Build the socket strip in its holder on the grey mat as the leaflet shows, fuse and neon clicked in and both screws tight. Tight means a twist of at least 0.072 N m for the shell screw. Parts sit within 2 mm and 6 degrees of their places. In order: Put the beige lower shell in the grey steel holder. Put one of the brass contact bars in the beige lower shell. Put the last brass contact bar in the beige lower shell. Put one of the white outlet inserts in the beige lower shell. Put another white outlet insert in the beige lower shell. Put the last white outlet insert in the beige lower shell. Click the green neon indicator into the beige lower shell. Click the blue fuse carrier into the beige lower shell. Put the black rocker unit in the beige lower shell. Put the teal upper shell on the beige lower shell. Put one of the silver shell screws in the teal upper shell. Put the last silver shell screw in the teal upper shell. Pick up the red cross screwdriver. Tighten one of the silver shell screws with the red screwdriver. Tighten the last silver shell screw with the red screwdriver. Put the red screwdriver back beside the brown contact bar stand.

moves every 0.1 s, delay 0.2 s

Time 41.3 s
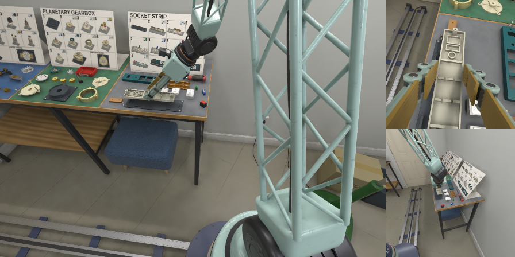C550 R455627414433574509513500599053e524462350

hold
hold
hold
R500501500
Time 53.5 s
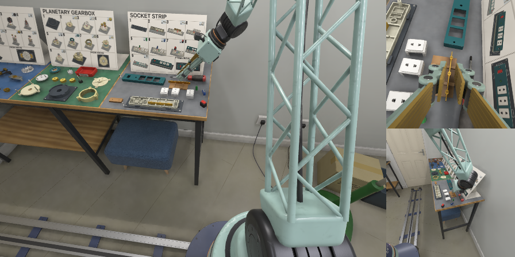C550 R489628452435575509514500599018e544474368

R500511500
R500507500500501500500
R500503500
hold
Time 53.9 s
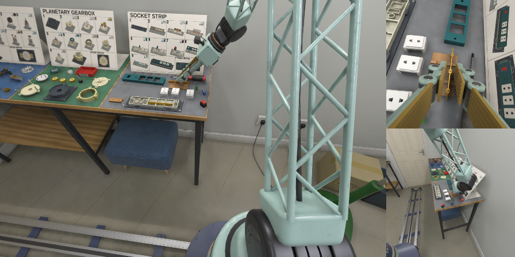C550 R488633452435575509514500599018e544477371

hold
R500500500500500500482
hold
hold
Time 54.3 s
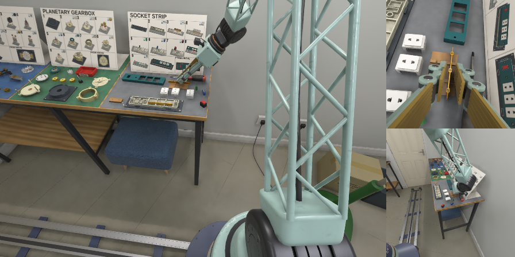C550 R488634452435575510515500599018e544477371

hold
R500499499
R499492499
R498485496
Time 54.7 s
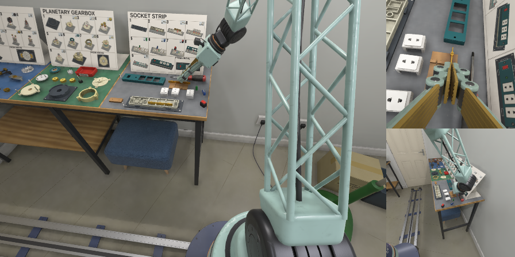C550 R488634452435575510515500599001e544477371

R491483483
R484486469
R478490459
R478494455
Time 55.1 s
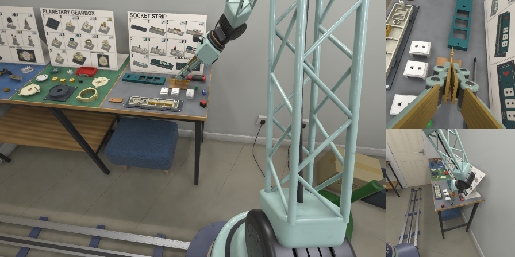C550 R486628447435575510515500599001e543473367

R477497454
R476498454
R476500456
R479504459499498500500
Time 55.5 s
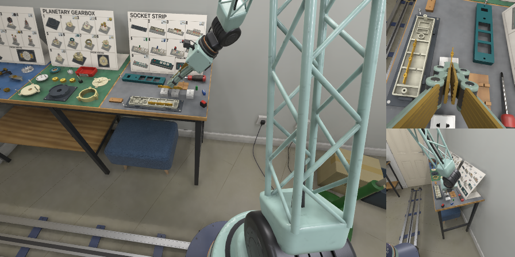C550 R476626429435575511516499599001e538464356

R485508470
R491511482
R496509493
hold
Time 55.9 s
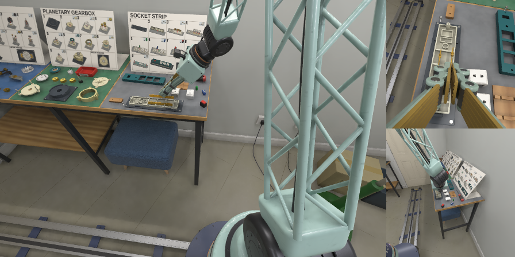C550 R468628414435575511515498599001e532460349

hold
hold
R500501500
R500503499
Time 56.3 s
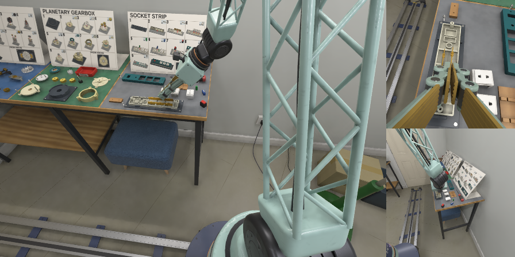C550 R468629413435575509514500599001e531461351

R500504500
R500505500
R500505500
R500506500
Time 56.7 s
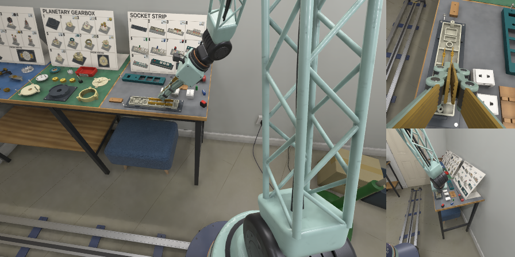C550 R468631413435575510514500599001e531462351

hold
hold
hold
hold
